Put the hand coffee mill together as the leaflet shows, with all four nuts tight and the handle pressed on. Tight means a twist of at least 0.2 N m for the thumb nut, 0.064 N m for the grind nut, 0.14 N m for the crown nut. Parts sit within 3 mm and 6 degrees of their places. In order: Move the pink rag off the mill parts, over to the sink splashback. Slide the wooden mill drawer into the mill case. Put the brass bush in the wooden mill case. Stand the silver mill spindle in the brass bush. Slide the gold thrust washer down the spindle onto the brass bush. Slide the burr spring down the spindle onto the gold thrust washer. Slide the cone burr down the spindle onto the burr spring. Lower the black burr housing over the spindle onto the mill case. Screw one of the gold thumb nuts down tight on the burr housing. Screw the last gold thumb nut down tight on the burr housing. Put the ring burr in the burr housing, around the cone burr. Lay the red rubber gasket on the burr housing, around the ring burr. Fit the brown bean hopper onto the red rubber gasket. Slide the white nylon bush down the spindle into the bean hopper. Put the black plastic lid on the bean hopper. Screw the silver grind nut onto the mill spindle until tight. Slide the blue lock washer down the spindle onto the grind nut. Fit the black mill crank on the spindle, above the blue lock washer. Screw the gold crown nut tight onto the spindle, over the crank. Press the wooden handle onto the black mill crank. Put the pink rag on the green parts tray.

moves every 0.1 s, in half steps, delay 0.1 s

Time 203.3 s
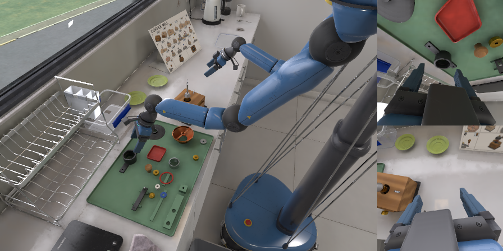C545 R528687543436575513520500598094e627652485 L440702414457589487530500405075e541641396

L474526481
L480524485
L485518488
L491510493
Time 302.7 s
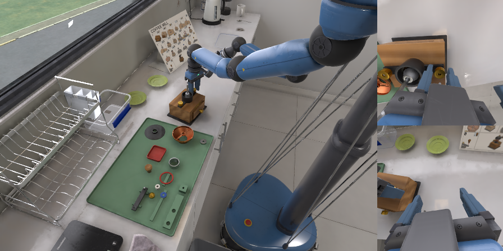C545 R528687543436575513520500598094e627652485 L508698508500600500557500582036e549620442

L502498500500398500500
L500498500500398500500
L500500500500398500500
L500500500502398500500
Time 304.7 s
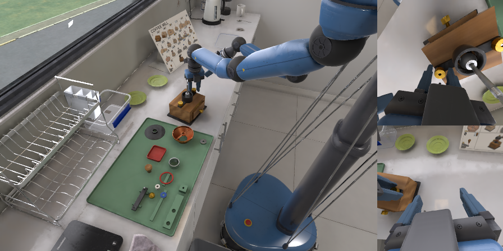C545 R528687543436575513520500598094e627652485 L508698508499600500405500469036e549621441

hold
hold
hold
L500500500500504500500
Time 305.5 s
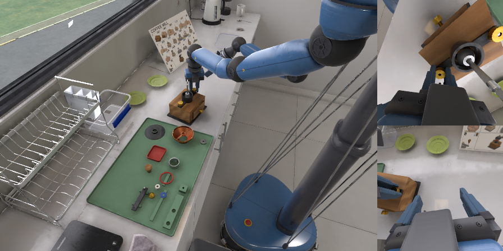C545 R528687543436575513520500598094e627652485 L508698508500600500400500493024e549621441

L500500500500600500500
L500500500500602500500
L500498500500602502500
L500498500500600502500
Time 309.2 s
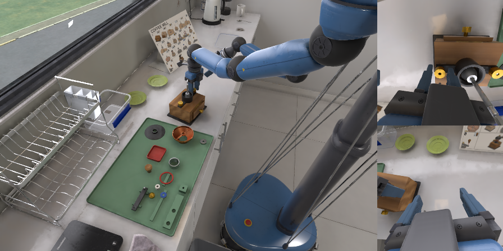C545 R528687543436575513520500598094e627652485 L508698508499600501433500426038e549621442

L502500498500478500500
L502500498500456500500
L500498500500430498500
L500500500500410498500
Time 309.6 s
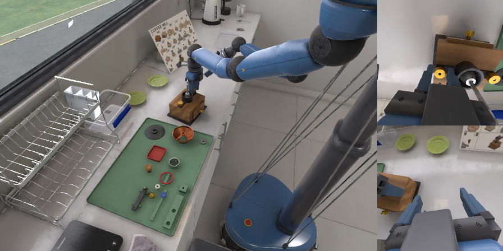C545 R528687543436575513520500598094e627652485 L508698508500600500453500412037e549621442

L500500500500400500500
L500500500500400500500
L500500500500400500500
L500498498500398500500
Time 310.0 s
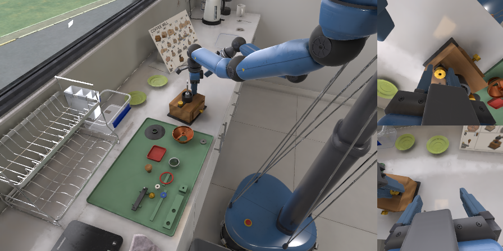C545 R528687543436575513520500598094e627652485 L508698508500600500516500401037e549621442

L500498498500398500500
L500500500500400500500
L500500500500400500500
L502498500500398498500
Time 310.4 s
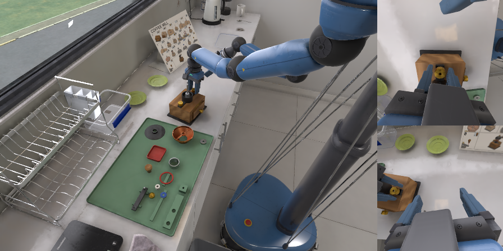C545 R528687543436575513520500598094e627652485 L508698508500600500580501440037e549620442

L502498500500398498500
L500500498500400500500
L500500498500400500500
L500498500500400500500
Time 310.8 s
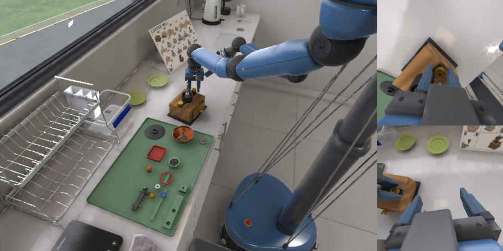C545 R528687543436575513520500598094e627652485 L508698508500600500599500512037e549620442

L500498500500400500500
L500500500500398500500
L500500500500398500500
L500498500502400500500
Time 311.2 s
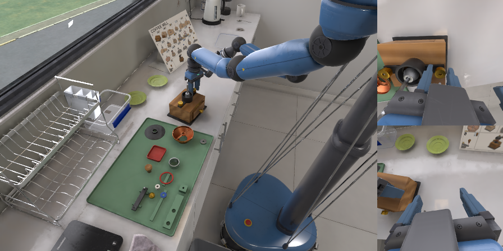C545 R528687543436575513520500598094e627652485 L508698508500600500563500578037e549620442

L502498500502400500500
L502500498500398500500
L500500498500400500500
L500500500500400500500
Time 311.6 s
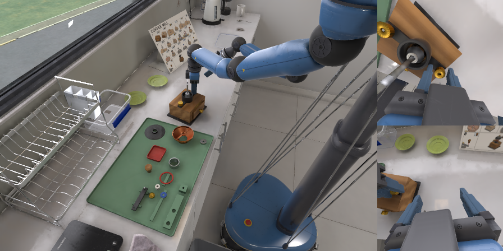C545 R528687543436575513520500598094e627652485 L508698508499600500491500600037e549621441

L500500500500398498500
L500498500502398500500
L500500500500400500500
L502500500500400500500
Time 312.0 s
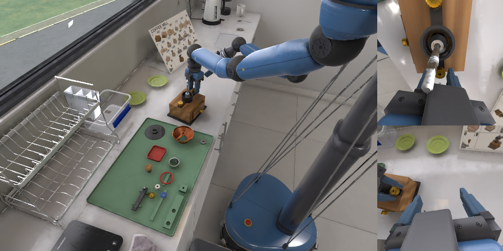C545 R528687543436575513520500598094e627652485 L508698508499600500425499566037e549621441

L500498500500398500500
L500500498500402500500
L500498498500420500500
L500498500500444500500
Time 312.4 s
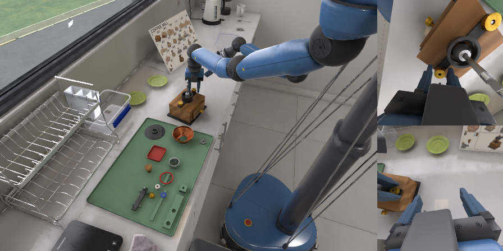C545 R528687543436575513520500598094e627652485 L508698508500600500400500496037e549620442

L500500500502470500500
hold
hold
hold
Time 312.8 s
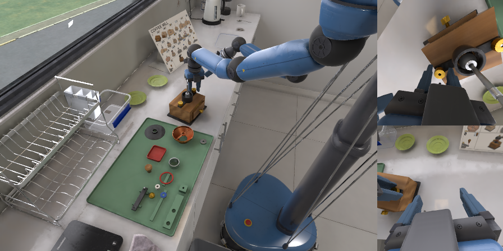C545 R528687543436575513520500598094e627652485 L508698508500600500405500469037e549621441

L500498500500500500464
hold
hold
hold
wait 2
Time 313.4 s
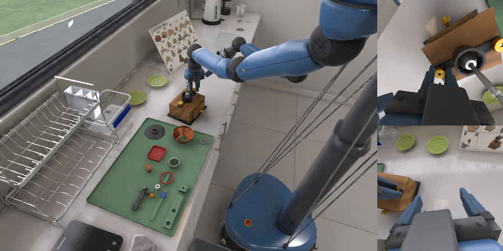C545 R528687543436575513520500598094e627652485 L508698508500600501405500469025e549621441

L500500498500512500500
L500500498498532500500
L500500500498558500500
L500500500500582500500
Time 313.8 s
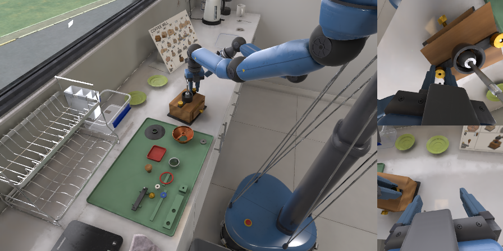C545 R528687543436575513520500598094e627652485 L508698508500600500402500480025e549621441

L500500500500596500500
L500500500500600500500
L500500500500600500500
L500500500500600502500
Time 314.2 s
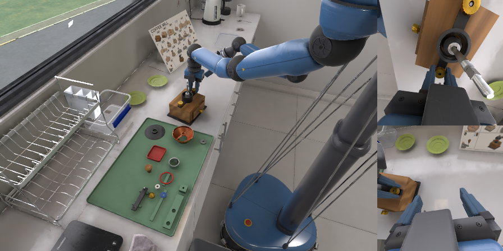C545 R528687543436575513520500598094e627652485 L508698508500600500416500555025e549620442

L500500500500602502500
L500500500500602500500
L500500500500600500500
L500500498500600500500
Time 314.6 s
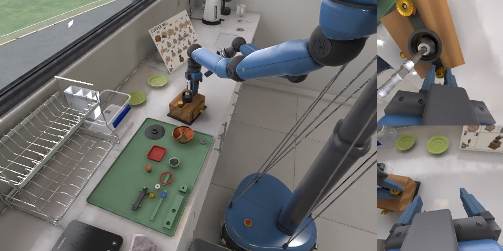C545 R528687543436575513520500598094e627652485 L508698508500600500469500595025e549620442

L500500498500602500500
L500500498500602500500
L500500498500600500500
L500500500500600500500
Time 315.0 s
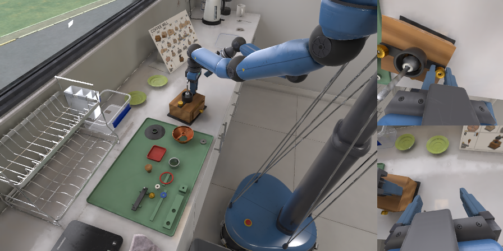C545 R528687543436575513520500598094e627652485 L508698508500600500552500586025e549621442

L500500500500602500500
L500500498500602500500
L500500498500602500500
L498500498500600502500
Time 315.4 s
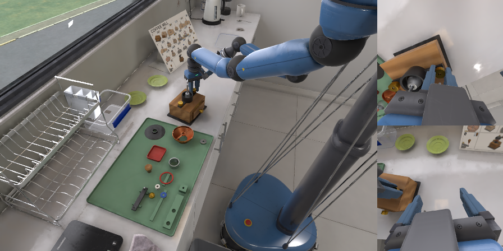C545 R528687543436575513520500598094e627652485 L508698508500600501594500535025e549620442

L498500498500600502500
L498500498500602502500
L500500498500602500500
L500500498500600502500
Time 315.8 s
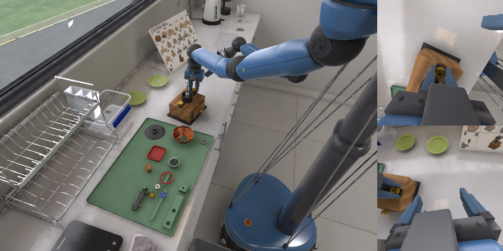C545 R528687543436575513520500598094e627652485 L508698508500600501592500460025e549621442

L500500498500600502500
L500500498500602500500
L500500498500602500500
L500500498500600502500
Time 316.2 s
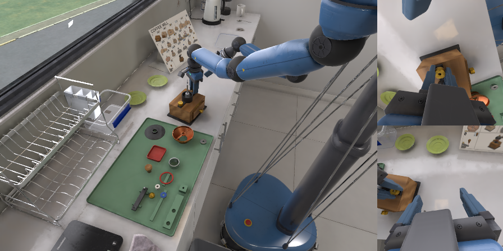C545 R528687543436575513520500598094e627652485 L508698508500600501538500408025e549621441

L500500498500600502500
L500500498500602500500
L500498498500590500500
L500498498500568500500
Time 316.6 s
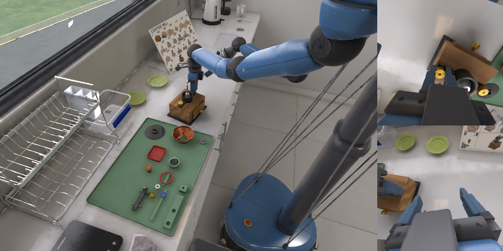C545 R528687543436575513520500598094e627652485 L508698508500600500456500410025e549621441

L500498498500544500500
hold
L500498498500504500500
hold
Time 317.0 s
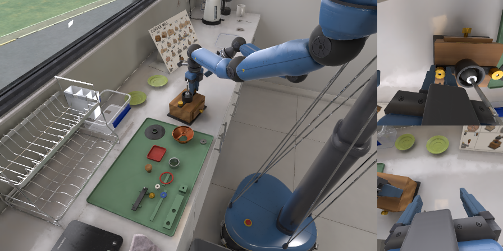C545 R528687543436575513520500598094e627652485 L508698508500600500433500425025e549621441

hold
L500498498500500500514
L500498498500500500511
hold
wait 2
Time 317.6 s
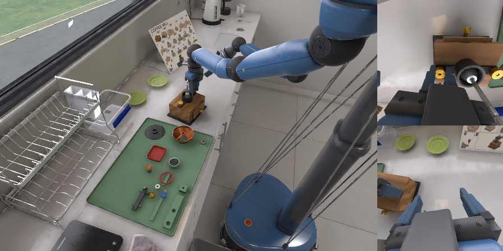C545 R528687543436575513520500598094e627652485 L508698508500600500433500426027e549621441

hold
L500500502500488500500
L500500502500466500500
L500498500500442500500
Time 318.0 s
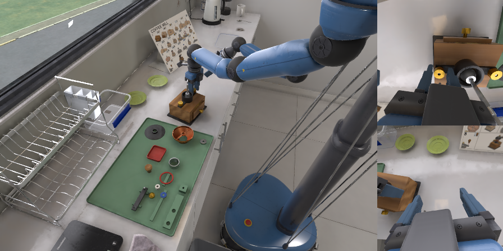C545 R528687543436575513520500598094e627652485 L508698508500600500436500424036e549621441

L500498498500418500500
L500500498500404500500
L502500500500400500500
L502500500500400500500
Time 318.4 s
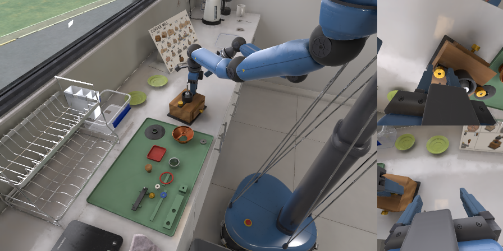C545 R528687543436575513520500598094e627652485 L508698508500600500487500401036e549621441

L500498500500398500500
L500498500500398500500
L500500500500400500500
L500500500500400500500
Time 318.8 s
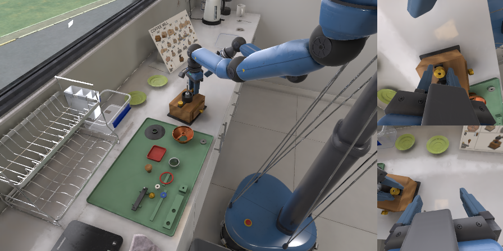C545 R528687543436575513520500598094e627652485 L508698508500600500560500420036e549621441

L500500500500400500500
L500500500500400500500
L500500500500398498500
L500498500502398498500
